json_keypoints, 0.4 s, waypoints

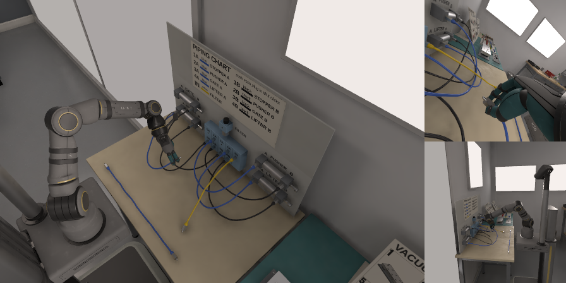R 456 -17 142, 15 -21 -97, -42 -90 13, 8, tips 12 28 104, 20 48 105, 3 50 105. Base. Camera 108 -642 1058, 43 50 -75, 76 -65 1
{"arm": {"points": [438.3, 8.4, 258.2, 462.1, -4.8, 140.4, 450.3, -29.8, 144.2], "thumb": [11.7, 28.5, 104.0], "index": [20.0, 48.4, 105.2], "middle": [3.0, 49.6, 104.9]}, "base": [0.0, 0.0, 0.000]}

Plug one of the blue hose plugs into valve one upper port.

{"arm": {"points": [483.3, 25.3, 258.0, 513.4, 9.4, 142.5, 509.0, -9.8, 145.7], "thumb": [15.3, 52.4, 94.0], "index": [16.5, 34.4, 99.4], "middle": [3.7, 41.4, 101.1]}, "base": [-0.1, 0.0, 0.000]}
